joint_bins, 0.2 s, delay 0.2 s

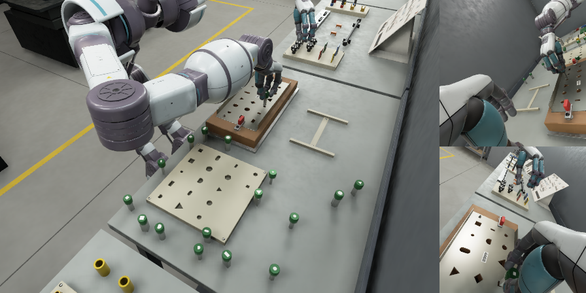R joints 126 33 -94 121 86 -49 9, 553 117 959, 0 2 -100, 16 99 2, 13, tips 22 39 153, 34 73 155, 8 73 154. L joints 147 111 -107 119 -54 52 133, 523 484 1028, 29 -29 -91, -64 65 -41, 50, tips 21 -23 154, 30 -93 154, 6 -93 154. Torso joints 374. Base. Camera 925 -699 1567, -41 57 -71, 82 58 0

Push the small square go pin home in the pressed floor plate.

126 127 128 125 134 128 117 1 128 128 128 128 128 128 128 128 128 128 128 128 128 128 128 128 106 128 128 128 128 128 128 128 128 128 128 128 128 128
